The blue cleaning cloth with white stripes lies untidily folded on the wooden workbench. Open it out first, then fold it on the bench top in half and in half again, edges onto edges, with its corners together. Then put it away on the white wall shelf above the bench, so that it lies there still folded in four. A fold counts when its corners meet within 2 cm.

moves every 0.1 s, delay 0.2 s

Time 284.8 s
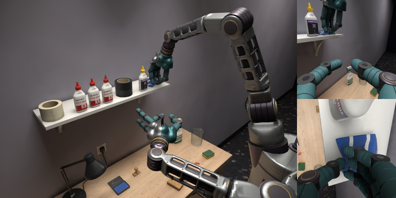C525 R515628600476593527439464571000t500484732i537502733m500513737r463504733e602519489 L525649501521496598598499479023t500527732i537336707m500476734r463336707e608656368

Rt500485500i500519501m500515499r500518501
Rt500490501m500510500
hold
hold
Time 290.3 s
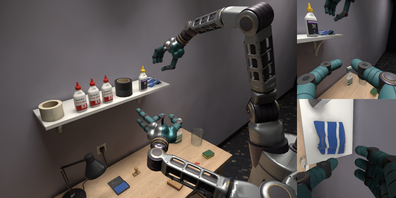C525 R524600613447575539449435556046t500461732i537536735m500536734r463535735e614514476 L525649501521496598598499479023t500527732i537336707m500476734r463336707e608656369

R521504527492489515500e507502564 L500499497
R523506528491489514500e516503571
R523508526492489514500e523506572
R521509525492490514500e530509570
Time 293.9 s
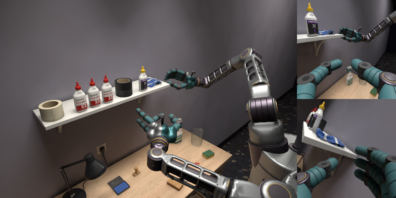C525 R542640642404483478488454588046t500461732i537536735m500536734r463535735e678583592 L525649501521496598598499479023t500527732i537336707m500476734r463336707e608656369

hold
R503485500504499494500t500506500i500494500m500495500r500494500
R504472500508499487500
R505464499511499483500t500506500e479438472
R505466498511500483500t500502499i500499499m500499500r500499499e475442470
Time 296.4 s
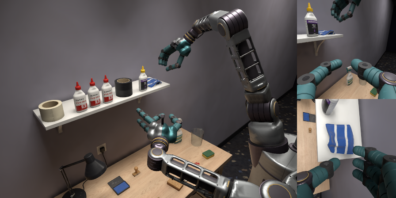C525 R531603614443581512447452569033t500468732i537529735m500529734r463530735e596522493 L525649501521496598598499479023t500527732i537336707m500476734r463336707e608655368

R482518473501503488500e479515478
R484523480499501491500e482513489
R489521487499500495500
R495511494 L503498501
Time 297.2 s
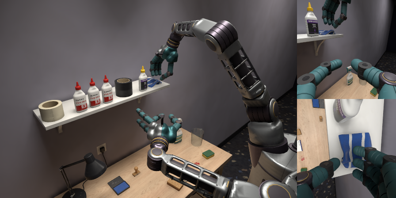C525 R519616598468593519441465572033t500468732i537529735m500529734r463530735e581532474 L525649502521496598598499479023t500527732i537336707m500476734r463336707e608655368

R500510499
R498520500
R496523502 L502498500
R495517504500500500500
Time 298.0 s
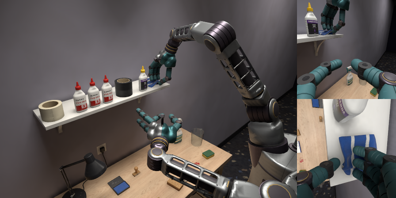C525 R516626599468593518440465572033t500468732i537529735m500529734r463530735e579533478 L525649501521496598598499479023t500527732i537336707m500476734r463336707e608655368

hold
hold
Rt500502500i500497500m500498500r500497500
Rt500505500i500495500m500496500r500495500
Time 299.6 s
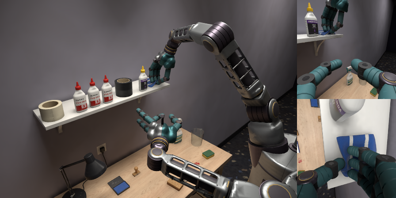C525 R515627600467593518440465572007t500481732i537513735m500517734r463514735e578534479 L525649501521496598598499479023t500527732i537336707m500476734r463336707e608655368

Rt500504500i500494500m500495500r500495500
Rt500504500m500495500r500495500
Rt500505500m500494500r500496500
Rt500502500m500497500
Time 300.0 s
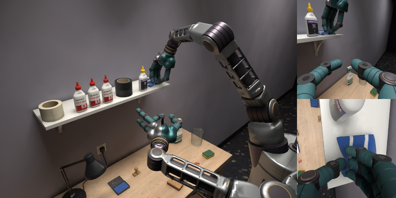C525 R515627600467593518440465572001t500484732i537506735m500514735r463509735e578534479 L525649501521496598598499479023t500527732i537336707m500476734r463336707e608655368

Rt500504498i500499499m500496498r500498499
Rt500508496i500497498m500494497r500497498
Rt500510496m500493497r500496498
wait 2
Ri500499500
hold
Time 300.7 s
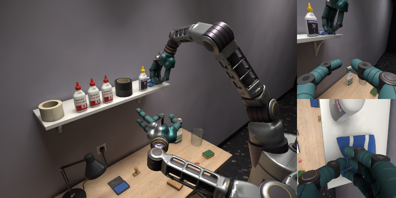C525 R515627600467593518440465572000t500486732i537502733m500515736r463502733e578534479 L525649501521496598598499479023t500527732i537336707m500476734r463336707e608655368

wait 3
R507488494
R513477487
R518470480499500499500
R521471476497500498500
R523472475495499496500
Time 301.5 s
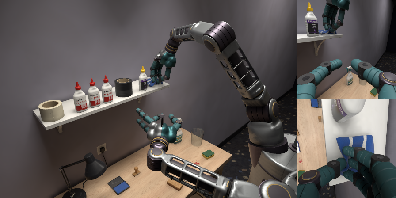C525 R517623598467593519441464572000t500486732i537502733m500515736r463502733e580533475 L525649502521496598598499479023t500527732i537336707m500476734r463336707e608655368

R525473474494499495500e502500491
R525473473494499495500
R525477472494499495500 L502499501
R523491473494499495500
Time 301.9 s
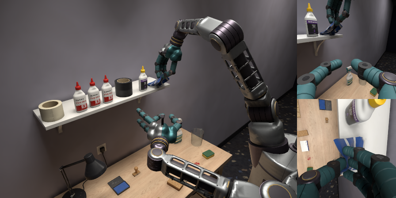C525 R526612588470594515439469573000t500486732i537501733m500515736r463502733e583531467 L525649501521496598598499478023t500527732i537336707m500476734r463336707e608655368

R520509477495499496500
R513525485 L502498500
R505532495
R499533502e490506507
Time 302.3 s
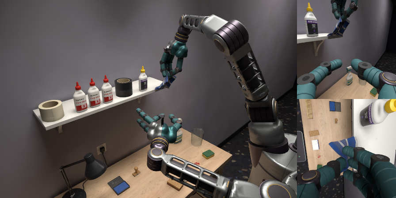C525 R535608577474596510438475574000t500486732i537501733m500515736r463502733e585531460 L525649501522496598598499478023t500527732i537336707m500476734r463336707e608655369

R497529506
R499517505
R501504501
hold
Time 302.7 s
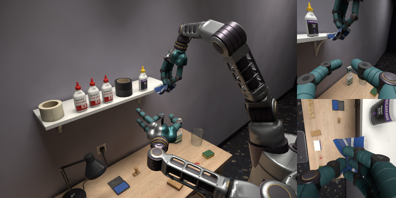C525 R534622577475597508437478574000t500486732i537501733m500515736r463502733e583533462 L525649502521497598598499479023t500527732i537336707m500476734r463336707e608655369

hold
hold
hold
R502499502
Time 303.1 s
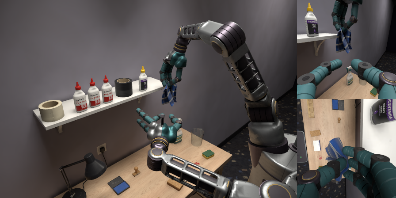C525 R534624577475597508437478574000t500486732i537501733m500515736r463502733e583533462 L525649501521496598598499479023t500527732i537336707m500476734r463336707e608655368

hold
R503498501
hold
hold
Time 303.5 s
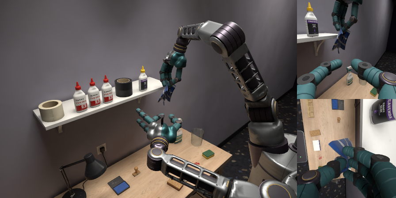C525 R534624577475597508437478574000t500486732i537501733m500515736r463502733e583533462 L525649502521496598598499479023t500527732i537336707m500476734r463336707e608655369

hold
hold
R502498500
hold
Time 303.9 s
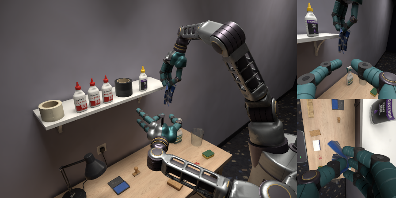C525 R534624577475597508437478574000t500486732i537501733m500515736r463502733e583533462 L525649501521496598598499479023t500527732i537336707m500476734r463336707e608655368

hold
hold
hold
hold
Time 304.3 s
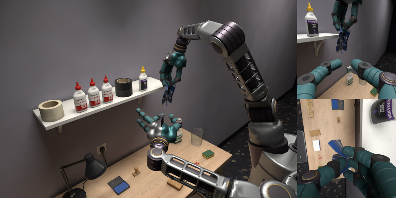C525 R534624577475597508437478574000t500486732i537501733m500515736r463502733e583533462 L525649502521496598598499479023t500527732i537336707m500476734r463336707e608655368

hold
hold
hold
hold
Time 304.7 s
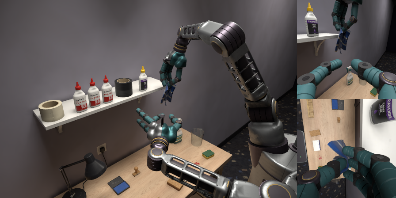C525 R534624577475597508437478574000t500486732i537501733m500515736r463502733e583533462 L525649501521496598598499479023t500527732i537336707m500476734r463336707e608655368

hold
hold
hold
hold
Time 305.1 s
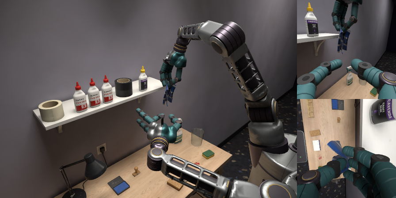C525 R534624577475597508437478574000t500486732i537501733m500515736r463502733e583533462 L525649501521496598598499479023t500527732i537336707m500476734r463336707e608655368

hold
hold
hold
hold
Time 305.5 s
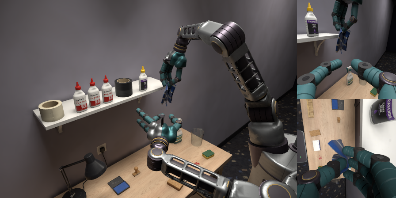C525 R534624577475597508437478574000t500486732i537501733m500515736r463502733e583533462 L525649501521496598598499479023t500527732i537336707m500476734r463336707e608655368

hold
hold
hold
hold
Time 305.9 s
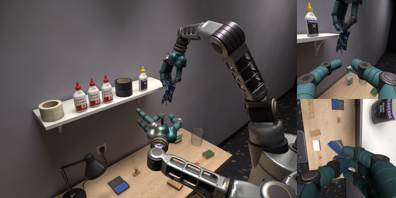C525 R534624577475597508437478574000t500486732i537501733m500515736r463502733e583533462 L525649501521496598598499479023t500527732i537336707m500476734r463336707e608655368

hold
hold
hold
hold
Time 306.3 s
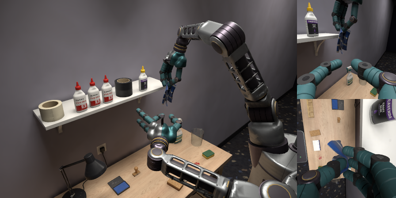C525 R534624577475597508437478574000t500486732i537501733m500515736r463502733e583533462 L525649501521496598598499479023t500527732i537336707m500476734r463336707e608655368

hold
hold
hold
hold
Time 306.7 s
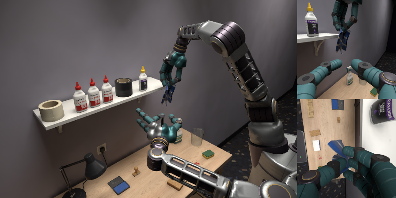C525 R534624577475597508437478574000t500486732i537501733m500515736r463502733e583533462 L525649501521496598598499479023t500527732i537336707m500476734r463336707e608655368

hold
hold
hold
hold
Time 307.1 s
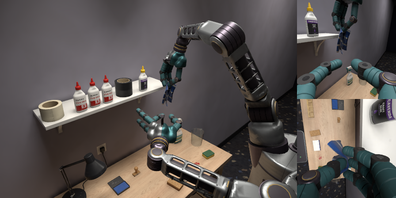C525 R534624577475597508437478574000t500486732i537501733m500515736r463502733e583533462 L525649501521496598598499479023t500527732i537336707m500476734r463336707e608655368

hold
hold
hold
hold
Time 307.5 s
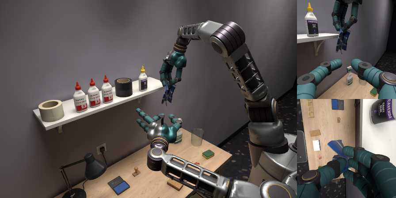C525 R534624577475597508437478574000t500486732i537501733m500515736r463502733e583533462 L525649501521496598598499479023t500527732i537336707m500476734r463336707e608655368

hold
hold
hold
hold
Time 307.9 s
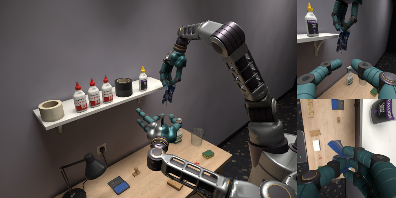C525 R534624577475597508437478574000t500486732i537501733m500515736r463502733e583533462 L525649501521496598598499479023t500527732i537336707m500476734r463336707e608655368

hold
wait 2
R495498508
R488499516500500501500
R484500520500500502500
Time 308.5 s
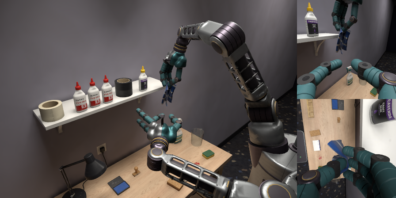C525 R534624577475597508437478574000t500486732i537501733m500515736r463502733e583533462 L525649501521496598598499479023t500527732i537336707m500476734r463336707e608655368

R485500520500500503500
R486499519
R487498518501500503500e494502519
R488498517
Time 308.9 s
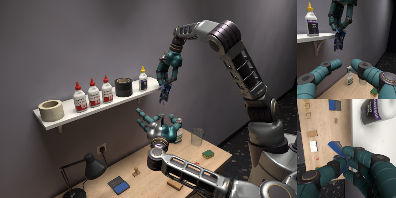C525 R527625585474596507437478574000t500486732i537501733m500515736r463502733e582532471 L525649502521497598598499479023t500527732i537336707m500476734r463336707e608655368

R488498516
R488498516
R489498516
R489498516
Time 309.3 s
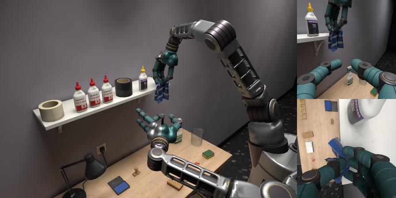C525 R521625592473596507437477574000t500486732i537501733m500515736r463502733e580532480 L525649501521496598598499479023t500527732i537336707m500476734r463336707e608655368

R489498516e491507516
R489498516
R489498516
R489498516
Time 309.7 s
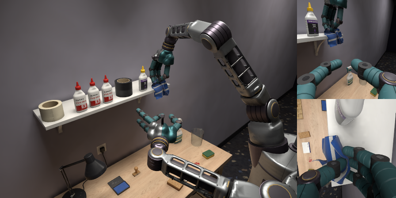C525 R515625599473596507437477574000t500486732i537501733m500515736r463502733e578534488 L525649502521497598598499479023t500527732i537336707m500476734r463336707e608655368

R490498515
R494498509
R499498503
hold
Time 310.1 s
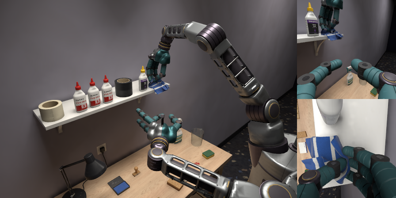C525 R509625605473596507437477574000t500486732i537501733m500515736r463502733e575537496 L525649501521497598598499479023t500527732i537336707m500476734r463336707e608655368

hold
hold
R503498500
R503498500
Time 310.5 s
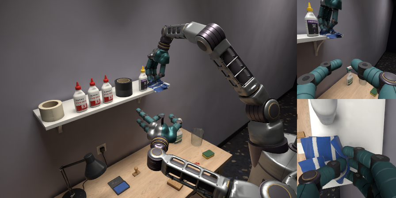C525 R508625606472596508437476574000t500486732i537501733m500515736r463502733e575537496 L525649501521496598598499479023t500527732i537336707m500476734r463336707e608655368

hold
R503497499
hold
hold
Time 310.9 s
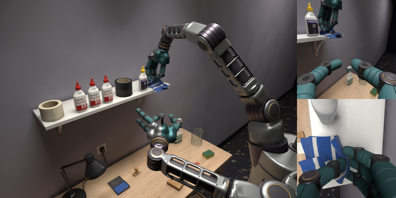C525 R508625606472596508438475574000t500486732i537501733m500515736r463502733e576536496 L525649502521496598598499479023t500527732i537336707m500476734r463336707e608655368

R498499504501500501500
R493499510502501501500e490510506
R491500513503501501500e488512507
R491500513503500502500e490510507
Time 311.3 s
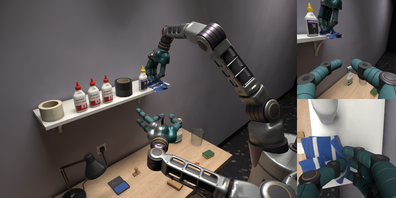C525 R508625607472595509438475574000t500486732i537501733m500515736r463502733e576536496 L525649501521496598598499479023t500527732i537336707m500476734r463336707e608655368

R492500512503500503500e492508506
R494499510503500503500
R497498506
hold
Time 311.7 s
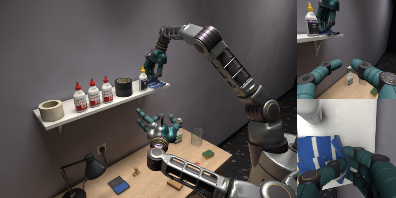C525 R503626612470595512439472574000t500486732i537501733m500515736r463502733e572540499 L525649502521496598598499479023t500527732i537336707m500476734r463336707e608655368

hold
hold
hold
R502498500t500503498i500506501m500496498r500506501
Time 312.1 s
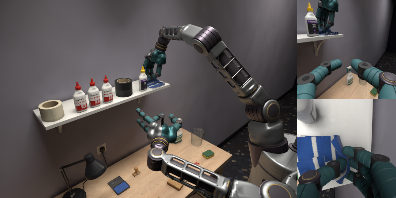C525 R502626614469594513439470573000t500486732i537501733m500515736r463502733e572540499 L525649501521496598598499479023t500527732i537336707m500476734r463336707e608655368

Rt500493499i500516501m500504498r500516501
Rt500487499i500519500m500509498r500519501
Rt500485500i500519501m500511499r500518501
Rt500490500m500508500
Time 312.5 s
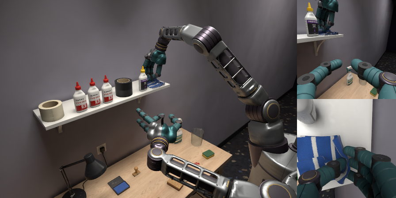C525 R501626614469594513439469573001t500486732i537506734m500515735r463507733e572540499 L525649502521496598598499479023t500527732i537336707m500476734r463336707e608655368

hold
Rt500499500
hold
hold
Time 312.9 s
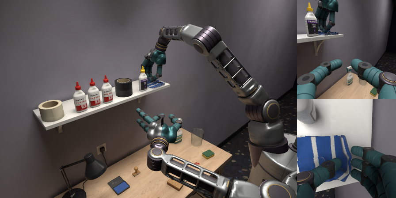C525 R501626614469594513439469573024t500472732i537525735m500525734r463524734e572540499 L525649501521496598598499479023t500527732i537336707m500476734r463336707e608655368

hold
hold
R503486500 L506494518504495500500e501502497
R505475499 L509491536507491500500e505502490
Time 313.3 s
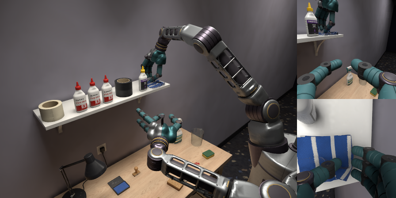C525 R501626614469594513439469573025t500472732i537525735m500525734r463525735e572540499 L525649501521496598598499479023t500527732i537336707m500476734r463336707e608655368

R516470496501501499500 L513490547508489500500e504500491
R529473492501501498500 L512490545508487500500e502501494
R537475488501500498500 L512491544508487500500e503509499
R541477486501500497500 L511492543508487500500e503519506
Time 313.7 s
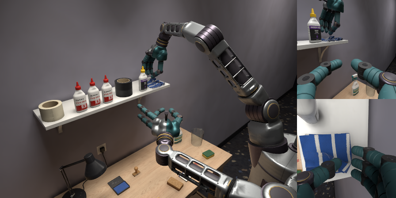C525 R505618614470594515440469573025t500472732i537525735m500525734r463525735e574538498 L527646517510487599599501490023t500527732i537336707m500476734r463336707e610655365

R542478485500500496500 L511491545508487499500e501522513
R538481487500500496500 L510492543507488499500e500521516
R525488492499500496500 L508495528504492499500e499514513
R511496497 L504498510e500508506
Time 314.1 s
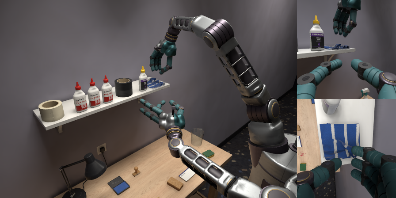C525 R521608608471594518439468572025t500472732i537525735m500525734r463525735e581532488 L530642535493476597600501507023t500527732i537336707m500476734r463336707e610661366

Le500503502
hold
hold
hold
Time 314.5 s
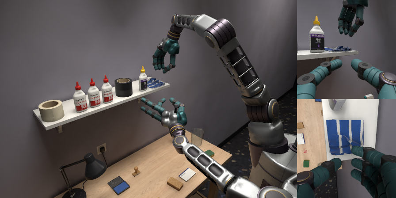C525 R524606607474595517438470573025t500472732i537525735m500525734r463525734e582531486 L530642540488474596599500512023t500527732i537336707m500476734r463336707e611664369

R505497499 L505497500
R504498498
R503498498 L503498500
hold
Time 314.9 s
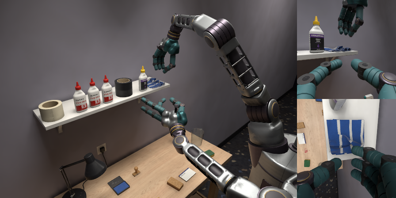C525 R525606607474595517438470573025t500472732i537525735m500525734r463525734e582531486 L531641540488474596599500512023t500527732i537336707m500476734r463336707e611664368

hold
hold
R502499500500493499500t500495500i500505500m500505500r500506500
R502500500501486497500t500489500i500511500m500511500r500511500
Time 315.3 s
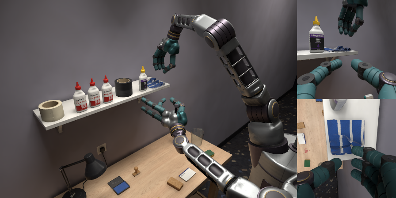C525 R525606607474595517438470573025t500472732i537525735m500525734r463525734e582531486 L531641540488474596599500512023t500527732i537336707m500476734r463336707e611664368

R502500502501483496500t500484500i500516500m500516500r500516500
R500501501501482496500t500481500i500518500m500518500r500518500
R500501501501482497500t500481500i500519500m500518500r500519500e505497519
R499500500501483497500t500481500i500519500m500519500r500519500
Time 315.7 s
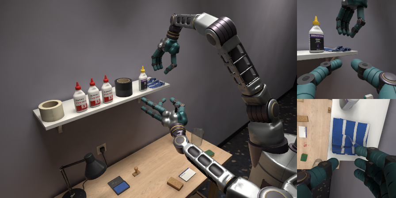C525 R525607607476596513424473559048t500461732i537537735m500537734r463537735e585529490 L531641540488474596599500512023t500527732i537336707m500476734r463336707e611664368

R500500500501483497500t500481500i500519500m500519500r500519500
R500500499501483497500t500480500i500519500m500519500r500519500
R501500500501483497500t500480500i500518500m500518500r500518500
R501500500501483497500t500484500i500515500m500515500r500515500
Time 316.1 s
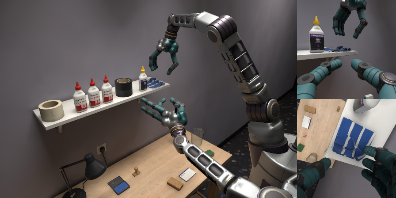C525 R523608607479597508410478536092t500439732i537560735m500560735r463560735e588528497 L531641540488474596599500512023t500527732i537336707m500476734r463336707e611664368

R501500501501483497500m500509500r500509500e497505516
R500501500501483497500
R499501499501483497500
R499501499501484497500
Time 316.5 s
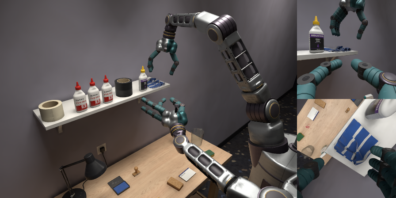C525 R523609607483598503402482511126t500422732i537577735m500576735r463576735e590527504 L531641540488474596599500512023t500527732i537336707m500476734r463336707e611664368

R501500500501484496500t500499500
R501500500501483497500
R501501500501483497500
R500501500501483497500e486511507
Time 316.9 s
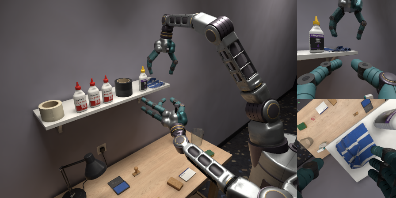C525 R522610607488599501402489486127t500421732i537577735m500577735r463577735e589529509 L531641540488474596599500512023t500527732i537336707m500476734r463336707e611664368

R500500500501483497500
R499501499501483497500
R500501500502484496500
R500501500502484496500 L503498500
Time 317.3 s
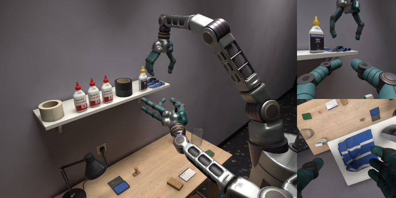C525 R521612608493600499408493461128t500421732i537577735m500577735r463577735e586532512 L531641540488474596599500512023t500527732i537336707m500476734r463336707e611664368

R500500499501483497500
R501500499501484497500
R501500500501490498500
hold
